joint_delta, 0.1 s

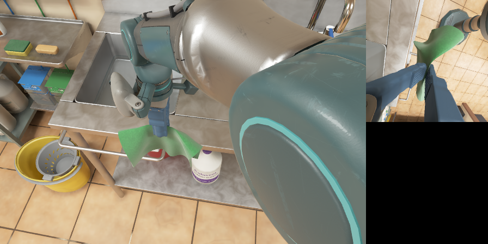R joints -38 34 91 5 60 -55, 468 366 1074, -11 1 -99, -99 -1 11, 4. Torso joints 263. Camera 162 234 1623, 52 13 -85, 17 -98 -4

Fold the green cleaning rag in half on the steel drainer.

R544469562502481454496
